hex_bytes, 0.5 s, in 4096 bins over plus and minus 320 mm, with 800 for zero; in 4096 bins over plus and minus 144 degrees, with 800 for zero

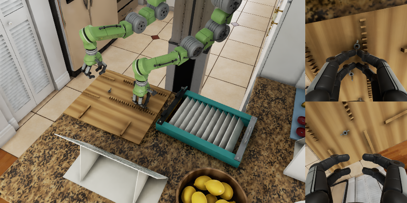R -288 940 1101, 0 100 0, -78 0 -63, 27, tips 18 -21 130, 18 22 131, -18 22 131, -18 -21 131. L -27 1018 965, 0 100 0, -59 0 -81, 0, tips 18 8 147, 18 -8 147, -18 -7 146, -18 6 146. Base. Camera 1053, 2 72 69, 100 -3 0

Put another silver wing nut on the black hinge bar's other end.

800800800800800800C9F8008008008008008008008008008008008008017FD7C9800800800FFF8007CA7E58008497D580084D7D48007B47D4800800800
